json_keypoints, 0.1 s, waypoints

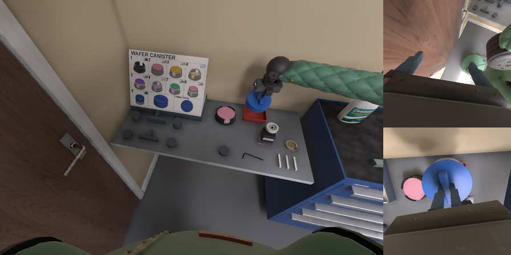R 770 -370 1019, 29 -5 -96, -7 -100 3, 15. L -8 453 1543, 47 19 -86, 0 -98 -22, 110. Base. Head -2 52. Camera 135 -6 1594, 62 -2 -79, -3 -100 0
{"right": {"points": [735.9, -364.6, 1133.9, 771.4, -352.8, 1018.5, 768.9, -387.9, 1019.5]}, "left": {"points": [-64.0, 430.1, 1646.7, -8.4, 389.5, 1528.8, -7.9, 516.4, 1557.0]}, "base": [0.0, 0.0, 0.000], "head": [-0.030, 0.900]}

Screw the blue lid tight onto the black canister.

{"right": {"points": [773.8, -269.2, 1123.9, 793.5, -260.6, 1005.4, 794.9, -280.5, 1005.9]}, "left": {"points": [-64.6, 429.6, 1646.7, -8.9, 389.1, 1528.9, -8.5, 516.0, 1557.2]}, "base": [-0.1, 0.1, 0.000], "head": [-0.021, 0.897]}
